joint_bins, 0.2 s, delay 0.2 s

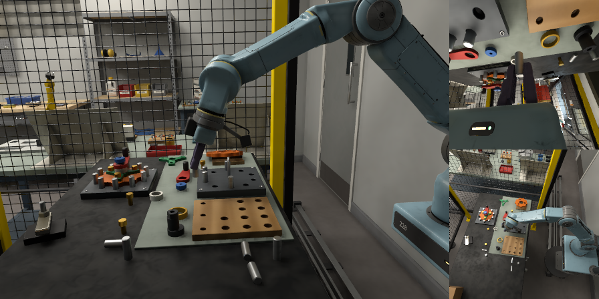R joints 2 39 3 78 -14 50 -16, 717 1 97, 34 2 -94, -6 100 0, 13. Torso joints 588. Base. Camera 685 692 318, -5 -96 -27, -100 6 -3

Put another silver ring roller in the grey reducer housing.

144 125 136 134 127 125 122 0 128 128 128 128
